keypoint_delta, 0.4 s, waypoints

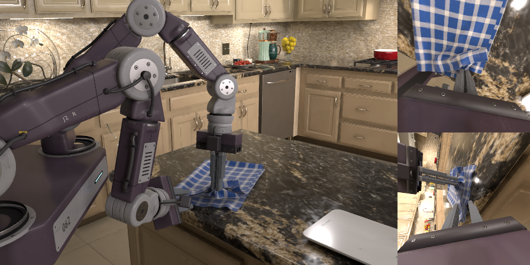R -46 438 874, 38 38 84, 25 83 -49, 26. L 37 422 922, -7 99 -14, 90 0 -43, 3. Camera 480, -1 28 96, 100 3 0

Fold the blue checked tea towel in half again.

R530500536503513495492507498 L500500500504500498496500502
